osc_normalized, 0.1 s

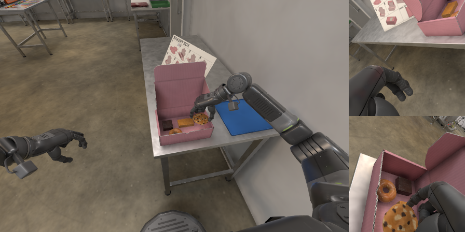R 473 -226 925, 0 0 -100, 42 91 0, 45, tips 14 8 125, 15 89 126, 6 45 63, -10 43 56, -22 42 51. L 387 270 952, 7 -5 -100, -81 57 -8, 41, tips 15 -19 125, 24 -75 125, 6 -75 126, -10 -40 66, -21 -40 59. Base. Head -12 46. Camera 83 -16 1402, 66 -14 -74, -21 -98 1

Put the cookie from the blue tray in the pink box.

[0.008, 0.008, -0.009, -0.006, -0.003, 0.006, 0.38, 0.009, -0.004, -0.002, 0.000, -0.008, -0.003, 0.000, 0.000, 0.000, 0.000, 0.000, 0.000, 0.000, 0.000, 0.000, 0.002, 0.001, -0.001, 0.000, 0.000, 0.000, 0.14, 0.000, 0.000, 0.000, 0.000, 0.000, 0.000, 0.000, 0.000, 0.000, 0.000, 0.000, 0.000, 0.000, 0.000, 0.000, 0.000, 0.000, 0.000, 0.000, 0.000]
